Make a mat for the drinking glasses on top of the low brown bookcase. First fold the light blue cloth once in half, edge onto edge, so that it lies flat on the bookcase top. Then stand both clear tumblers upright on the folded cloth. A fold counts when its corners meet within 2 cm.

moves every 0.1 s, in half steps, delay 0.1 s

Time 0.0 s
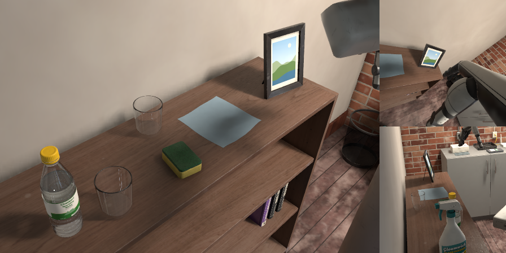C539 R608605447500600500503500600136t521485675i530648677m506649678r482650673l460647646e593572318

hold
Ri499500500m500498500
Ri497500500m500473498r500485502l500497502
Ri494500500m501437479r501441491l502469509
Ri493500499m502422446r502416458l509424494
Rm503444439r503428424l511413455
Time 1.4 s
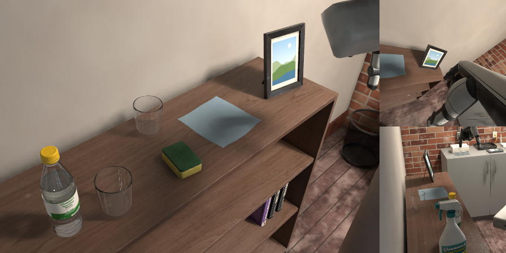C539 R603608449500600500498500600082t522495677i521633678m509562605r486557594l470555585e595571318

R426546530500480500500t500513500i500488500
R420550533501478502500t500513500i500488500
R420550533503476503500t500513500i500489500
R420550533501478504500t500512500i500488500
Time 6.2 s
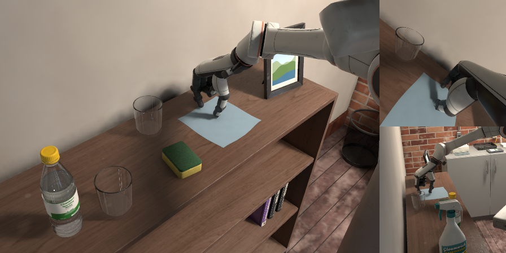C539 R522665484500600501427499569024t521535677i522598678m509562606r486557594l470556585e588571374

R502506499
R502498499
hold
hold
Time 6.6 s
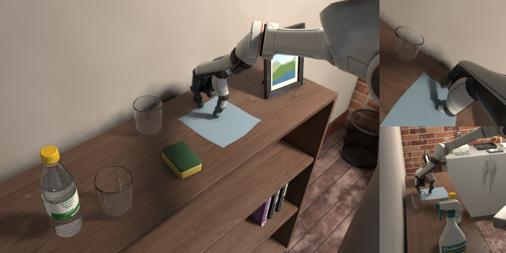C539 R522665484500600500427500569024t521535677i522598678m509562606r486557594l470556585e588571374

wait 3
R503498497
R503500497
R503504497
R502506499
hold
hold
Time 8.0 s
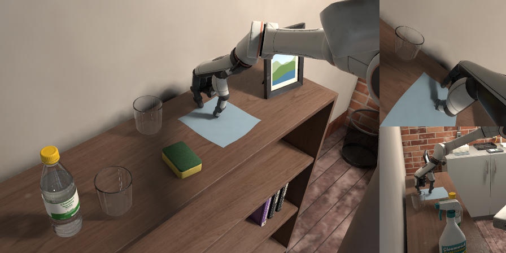C539 R522665484500600500427500569023t521535677i522598678m509562606r486557594l470556585e588571374

hold
hold
Ri499501500
hold
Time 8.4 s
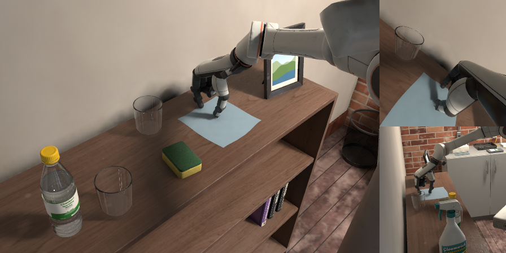C539 R522665484500600500427500569023t521535676i522597678m509562606r486557594l470556585e588571374

R503506497500500500500i499502500
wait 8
Rt500499501
Ri499502501
hold
hold
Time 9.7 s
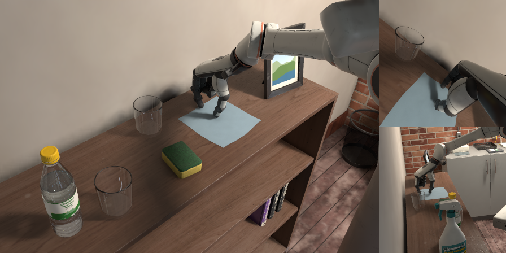C539 R522665484500600501427499569023t521535677i521598679m509561606r486557594l470556585e588571374

R502508499
Ri500502500
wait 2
Rt500498500
hold
R502506499499500498500
Ri499502500
hold
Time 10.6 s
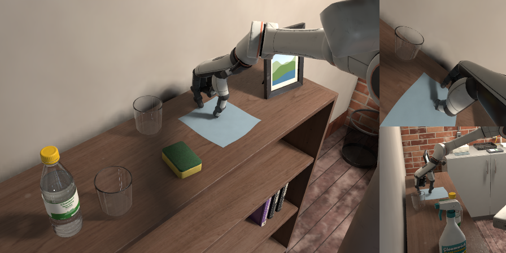C539 R522665484500600500428500569024t521534677i521598678m509562606r486557594l470556585e588571374

Rt500499500
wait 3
R503506497
R503508497t500503500i500499500
Rt501507499i501495499m500500498r500500499l501500499
Rt501513498i502488498m500499495r500500496l501500496
R503510497t501517496i502484496
Rm500500495r500500496l501501496
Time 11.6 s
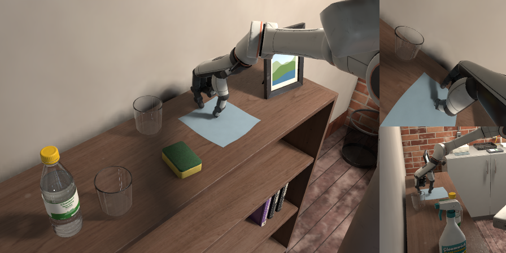C539 R522665484500600500428501569014t522541676i523590677m509561602r486557591l470556583e588571374

Rt500508498i500495499m500500495r500500496l501501496
Rt500503500i500499501m500500495r500500496
Rt500503500i500498500m500500496r500501496l500501497
R502506499t500502500i500499500m500500496r500501496l500501497
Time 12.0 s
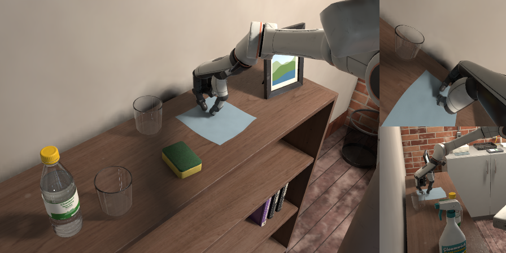C539 R522666484501600499428501569000t522550674i523582675m509561597r486557587l470557578e588571374

R502508499t500500501i499501501m500500496r500501496l500501497
Rt499488503i498513503m500500507r500499507l501498507
Rt499486503i498513503
R502500499t499484503i498514503
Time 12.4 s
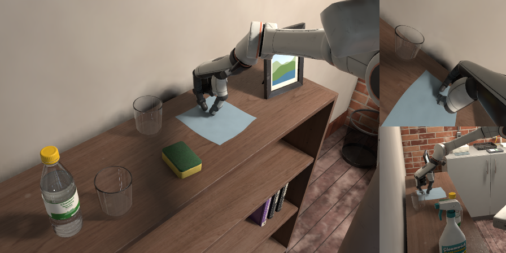C539 R522665484501600499428501569000t522550674i523582675m510561594r486558584l470557577e588571374

Rt499486503i498512503m499500503r499500503l500500503
Rt499490502i498510502m499500503r499500502
Rm499500503
Rm500501503
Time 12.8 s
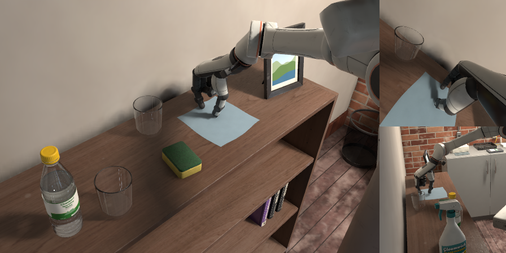C539 R522665484500600500428501569018t521538677i522593678m509561604r486557593l470556585e588571374

Rt500496501
Ri499506501
R503508497t500504499i500498500m500501500l500500499
Rt501509498i501492498m500500496r500501496l500500497
Rt501512497i501489497r500500496l501501496
R503508497i501491498m500500495r500500496
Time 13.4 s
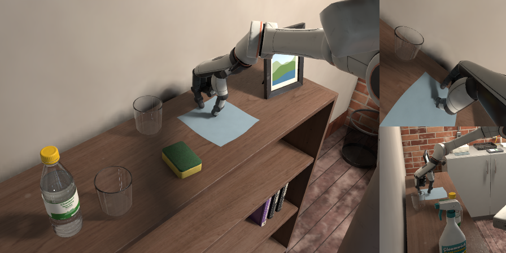C539 R522665484500600500428500569009t522545676i522589677m509562602r486557590l469556582e588571374

R503508497t500507498i501493498m500500495r500500496l501501496
Rt500508498i501491498r500501496
Rt500508498i501491498m500500496r500501496l501501497
R503508497m500500496r500501496l500501497
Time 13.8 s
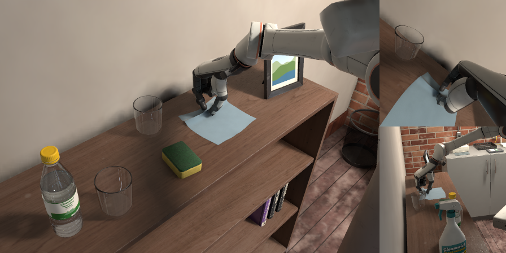C539 R522666484500600500428500569000t522552674i523581675m509562597r486558586l470557578e588571374

Rt500503500i500498500m500500496r500501496l500501497
Rt500498501i499503501m500500496r500501496l500501497
R502508499t500496502i499505502m500501496r500501497l500501497
Rt500494502i499506502m500502498r500502498
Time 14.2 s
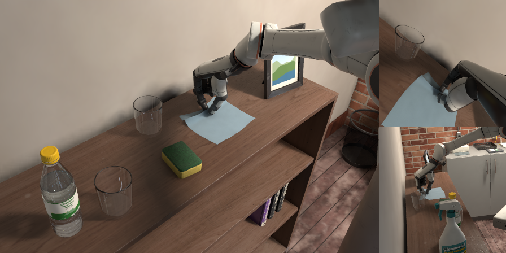C539 R522666484501600500428501569000t522555673i523578675m510562591r486559581l469559574e588571374

Ri499506502m500501500r499502500l501500500
Rt499493502i499507502m500500503r500499503l501498503
Rt499492503i498508503m499499510r500498509l501498504
Rt499491503i498509503m499499508r500498506l500499507
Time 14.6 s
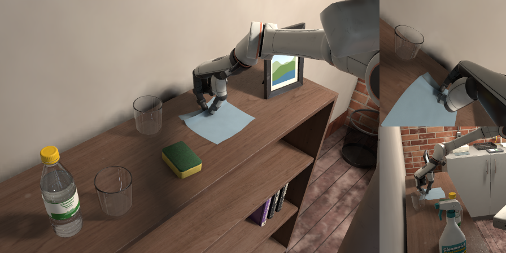C539 R522665484500600500428500569000t522553674i523581675m509562594r486558584l469557576e588571374

Rt499496503i499505503m499500511r500499510l501498509
Rt499500502i499502502m500500507
R503510497i500501502
Rt500503501i500499501
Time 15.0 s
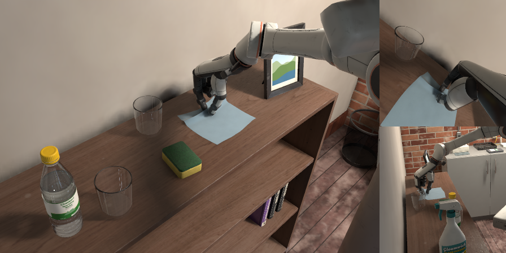C539 R522665484500600500428500569000t522553676i523582677m509562605r486557594l470555584e588571374

Rt499504501i500498501
R502510499t499505500i500497500
Rt499506499i500495500
R503510500t500508499i501494500
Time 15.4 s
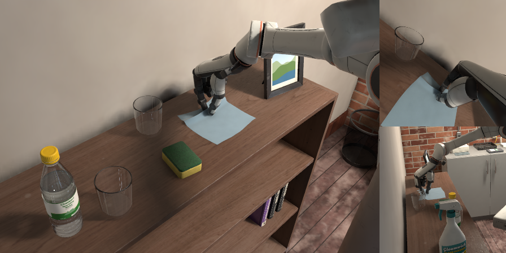C539 R522665484501600499428501569000t522554678i523579678m509562605r486557594l470555585e588571374

hold
Rt500503499i500498500
R503510497t500510497i501490497m500500498r500500498l500500498
Rt501517494i503484494m500499495r500500496l500500496
R503508497t502521493i504480493r500500496l501500496
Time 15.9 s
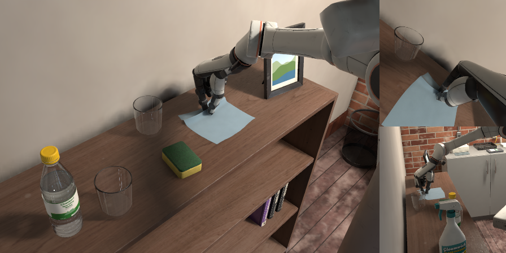C539 R522665484500600500428500569000t521556678i523577679m509562603r486557592l470555583e588571374

Rm500500495r500500496l501501496
Rm500500495r500500496l501501496
Ri502481493r500500496
Rm500500496r500501496l500501497
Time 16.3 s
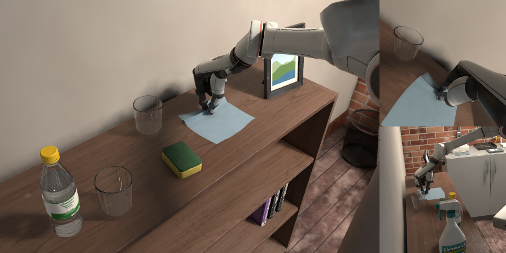C539 R522665485500600500428500569000t522556678i525576679m509561597r486557587l470556578e588571374

Rm500500496r500501496l500501497
R503508497m500500496r500501496l500501497
R502498499500500500500m500500496r499501496l500501497
R503500497m500501497
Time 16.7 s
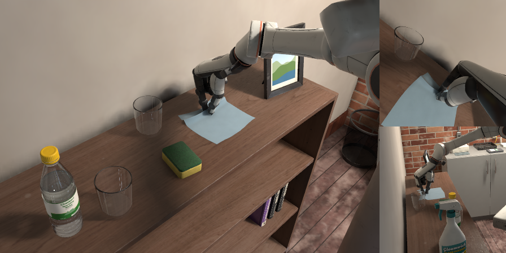C539 R522665484500600500428500569000t522556678i524576679m509561593r486558583l470557575e588571374

R503502497r499502498l500501498
R503498497m500502498r500502498l500501499
R503492497l500501499
R503486497r500502499
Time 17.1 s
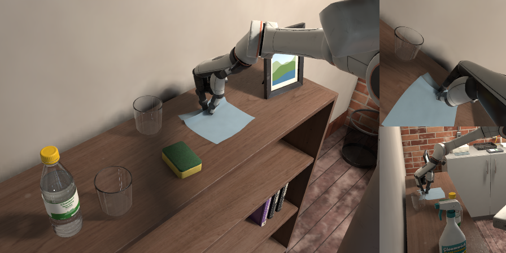C539 R522665484500600500428500569000t522556678i524576679m509563590r486560580l469559573e588571374

R503480497
R503478497
R505480496
hold
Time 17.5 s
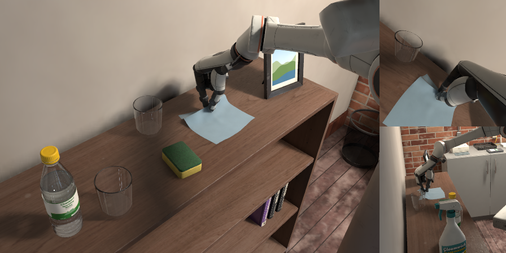C539 R522660484500600500428500569000t522556678i524576679m509564589r486561580l469559572e589570373

hold
hold
hold
hold
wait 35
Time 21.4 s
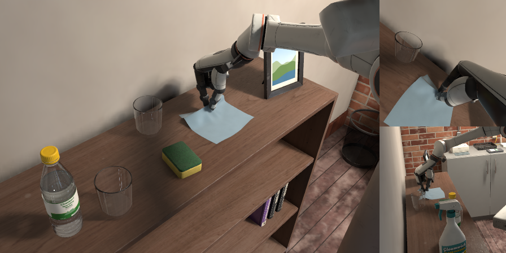C539 R522660484500600500428500569000t522556678i524576679m509564589r486561580l469559572e589570373

hold
hold
hold
hold
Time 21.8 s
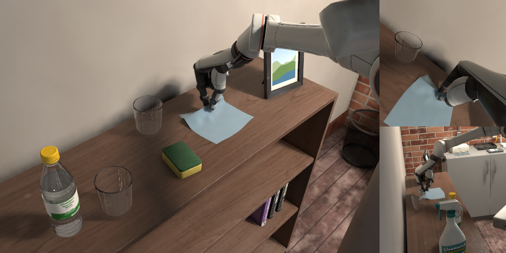C539 R522660484500600500428500569000t522556678i524576679m509564589r486561580l469559572e589570373

hold
hold
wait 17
R505488496
R509476492
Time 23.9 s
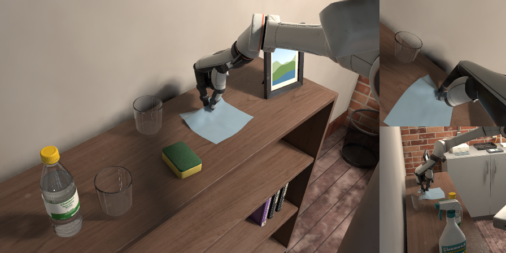C539 R522660484500600500428500569000t522556678i524576679m509564589r486561580l469559572e589570372

R518468484499500498500
R526468478497500497500
R533476471496500495500
R538486467493500495500
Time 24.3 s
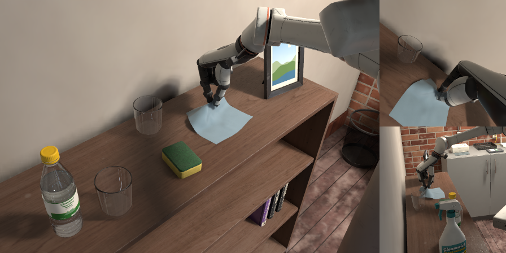C539 R525655481501600499428502569000t522556678i524576679m509564589r486561580l469559572e591569369

R538500464492500494500
R536510466493500492500
R533520468495500494500
R530528474496500495500
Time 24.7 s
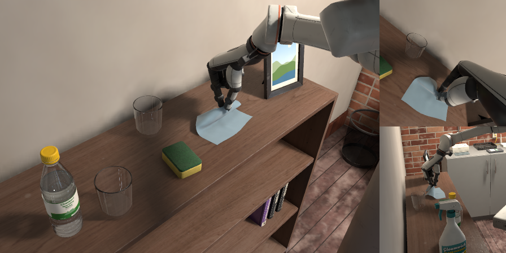C539 R534655473506600495428508569000t521556678i524576679m509564589r486561580l469559572e594567362

R521526482496498495500
R514520488
R506510495
hold
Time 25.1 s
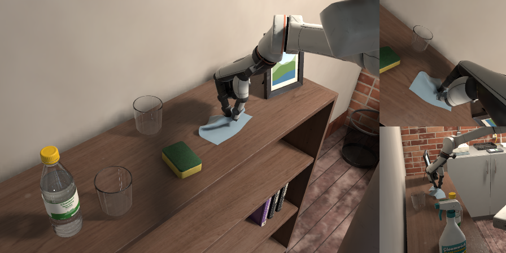C539 R538660469508599493428510568000t521556678i524576679m509564589r486561580l469559572e594567361

hold
hold
hold
hold
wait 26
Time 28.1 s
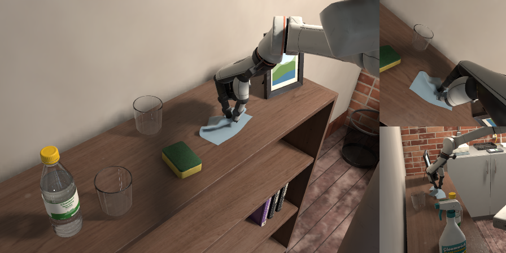C539 R538660469508599493428511568000t521556678i524576679m509564589r486561580l469559572e594567361

hold
hold
hold
hold
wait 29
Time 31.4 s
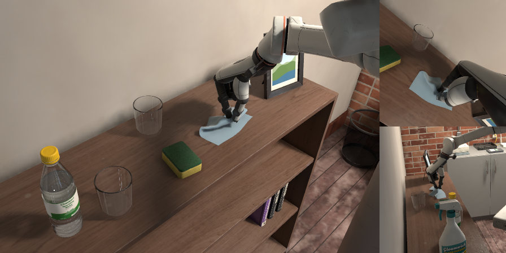C539 R538660469508599493428511568000t521556678i524576679m509564589r486561580l469559572e594567361

hold
hold
hold
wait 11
R503506497503502503500
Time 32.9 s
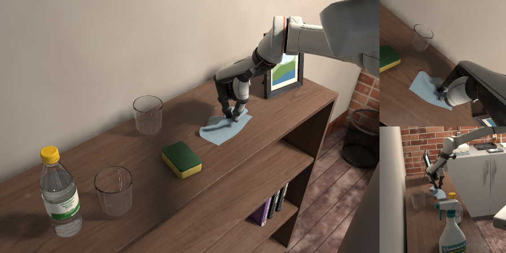C539 R538660469508599493428511568000t521556678i524576679m509564589r486561580l469559572e594567361

R502512496504502505500
R502514496504500505500
R503512497505500506500
hold
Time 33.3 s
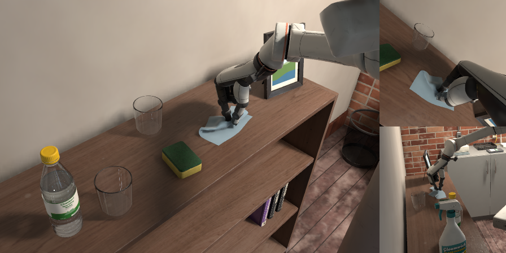C539 R538663469504600496428506569000t521556678i524576679m509564589r486561580l469559572e595567359

hold
hold
R502500499
hold
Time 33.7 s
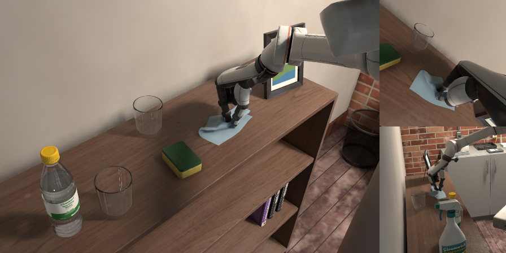C539 R538664469504600496428505569000t521556678i524576679m509564589r486561580l469559572e595567359

hold
hold
R499500498
hold
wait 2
